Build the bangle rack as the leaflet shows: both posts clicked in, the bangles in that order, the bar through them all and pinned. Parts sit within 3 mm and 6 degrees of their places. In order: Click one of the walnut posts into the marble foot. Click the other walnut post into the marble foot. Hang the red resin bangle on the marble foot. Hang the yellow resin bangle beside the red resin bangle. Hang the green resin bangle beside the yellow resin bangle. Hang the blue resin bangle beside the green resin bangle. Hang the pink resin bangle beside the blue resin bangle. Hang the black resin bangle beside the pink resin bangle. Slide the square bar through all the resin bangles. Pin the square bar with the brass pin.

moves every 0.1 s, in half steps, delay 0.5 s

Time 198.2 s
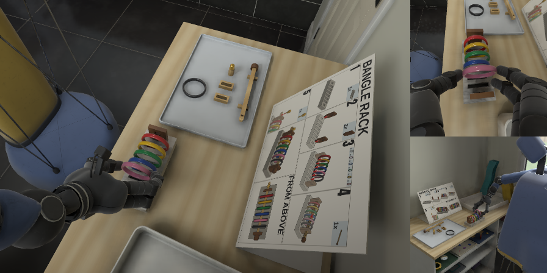C560 R470650309531577556590496456063t500457674i515545676m485538675e340549237

R498498504
R499500506498500499500e504494500
R501504507496500500500
R500506504
R497508505
R498508504
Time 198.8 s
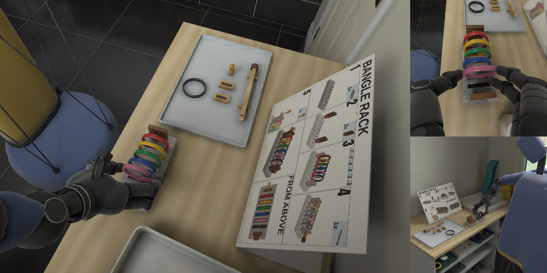C560 R469652309531577556590496456063t500457674i515545676m485538675e341550237

R498508504
R500508504
R500506504
R499504502
hold
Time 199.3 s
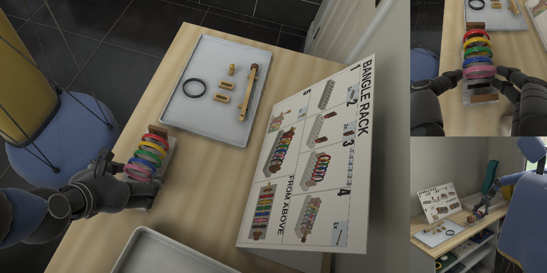C560 R470654310531578555590495456063t500457674i515545676m485538675e342549237

Ri500491498
hold
hold
R496500503
R496498503t500504499i500493499
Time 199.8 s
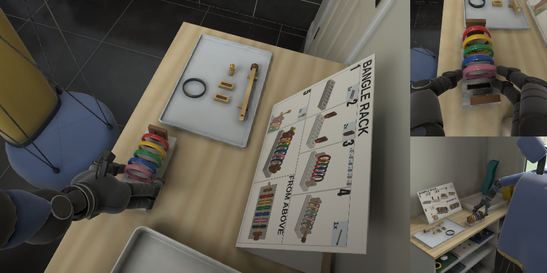C560 R470656310532578555590495456063t500457674i515545676m485538674e343550237

Rt500501500i500498500
Rt500499501i500501501m500500501
Rt500498503i500502503m500502504
Ri500502502
Rm500502503
Rt500497501i500503501m500505502
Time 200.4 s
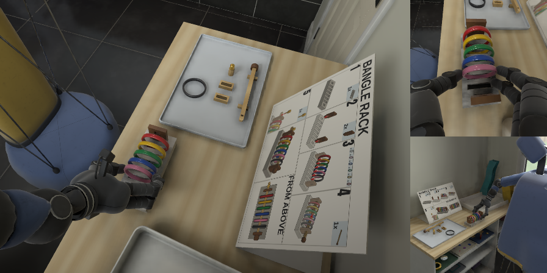C560 R470656310532578554590494456063t500456674i515545675m485538674e342550237

Rt500494500i500505500m500513501
R500500504t500493500i500504500m500517501
Rm500521501
Rm500518501
Rm500506500
